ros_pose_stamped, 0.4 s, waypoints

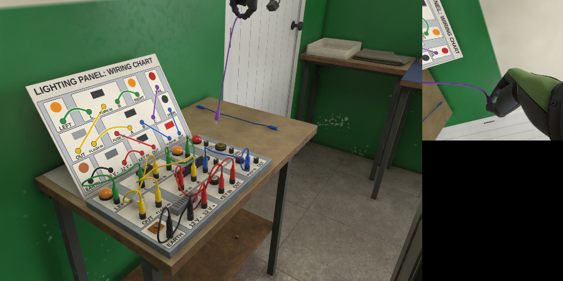R 382 -495 1212, 1 -69 -72, 87 -35 35, 1, tips 16 36 124, 16 58 125, 6 46 62, -10 44 55. Camera 473 528 1332, 0 -88 -47, -100 0 1
pose: {position: {x: 0.3822, y: -0.4949, z: 1.2122}, orientation: {x: 0.802, y: 0.467, z: -0.185, w: 0.324}}
gripper: {position: 0.0008}
thumb: {thumb_x: 0.0158, thumb_y: 0.0361, thumb_z: 0.1236}
index: {index_x: 0.0161, index_y: 0.0581, index_z: 0.1249}
middle: {middle_x: 0.0065, middle_y: 0.0455, middle_z: 0.0622}
ring: {ring_x: -0.0101, ring_y: 0.0436, ring_z: 0.0555}

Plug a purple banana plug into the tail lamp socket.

pose: {position: {x: 0.4212, y: -0.4507, z: 1.2033}, orientation: {x: 0.785, y: 0.543, z: -0.080, w: 0.289}}
gripper: {position: 0.0000}
thumb: {thumb_x: 0.0185, thumb_y: 0.0572, thumb_z: 0.1146}
index: {index_x: 0.0201, index_y: 0.0366, index_z: 0.1156}
middle: {middle_x: 0.0064, middle_y: 0.0451, middle_z: 0.0627}
ring: {ring_x: -0.0101, ring_y: 0.0437, ring_z: 0.0554}
